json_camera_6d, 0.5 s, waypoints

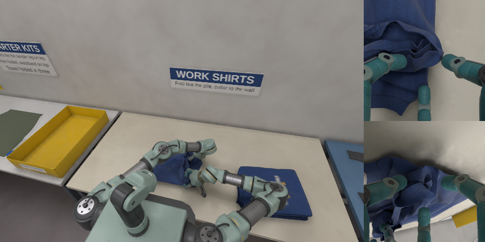R 38 353 1094, -45 40 80, -88 -37 -31, 50, tips 0 -33 147, 28 16 146, -28 16 146. L 82 223 1240, -28 34 90, -20 -93 30, 50, tips 0 33 147, 29 -17 146, -27 -16 147. Base. Camera 1045, -4 -75 -66
{"right": {"position": [0.038, 0.353, 1.094], "rotation": [-0.177, 0.838, -0.516, -0.876, -0.373, -0.305], "gripper": 0.050, "thumb": [0.000, -0.033, 0.147], "index": [0.028, 0.016, 0.146], "middle": [-0.028, 0.016, 0.146]}, "left": {"position": [0.082, 0.223, 1.240], "rotation": [-0.940, 0.096, -0.327, -0.198, -0.934, 0.298], "gripper": 0.050, "thumb": [0.000, 0.033, 0.147], "index": [0.029, -0.017, 0.146], "middle": [-0.027, -0.016, 0.147]}, "base": [0.000, 0.000, 0.000]}

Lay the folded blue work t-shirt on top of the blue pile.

{"right": {"position": [0.041, 0.350, 1.091], "rotation": [-0.177, 0.838, -0.516, -0.876, -0.373, -0.305], "gripper": 0.062, "thumb": [0.000, -0.039, 0.147], "index": [0.034, 0.019, 0.146], "middle": [-0.033, 0.019, 0.146]}, "left": {"position": [0.084, 0.220, 1.236], "rotation": [-0.940, 0.095, -0.327, -0.198, -0.934, 0.298], "gripper": 0.062, "thumb": [0.000, 0.039, 0.146], "index": [0.034, -0.019, 0.147], "middle": [-0.034, -0.019, 0.147]}, "base": [0.000, 0.000, 0.000]}
